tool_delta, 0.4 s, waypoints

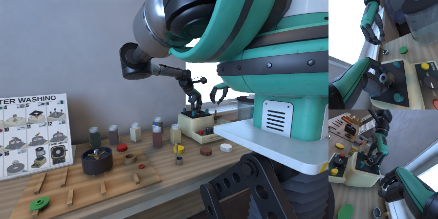R 305 193 942, -26 96 2, -96 -26 6, 10, tips 15 35 124, 21 59 125, 4 60 125, -12 60 122, -27 62 109. L 167 221 866, 0 100 -1, -63 -1 -77, 22, tips 14 -28 124, 24 -65 125, 7 -65 125, -10 -41 57, -21 -40 52. Base. Camera 343, -1 24 97, 100 3 0

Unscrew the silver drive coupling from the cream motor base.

R500500500500500500501t500500500i500500500m500500500r500500500l500500500 L500500499501500452485t504479494i499510497m499511496r500499499l500499499
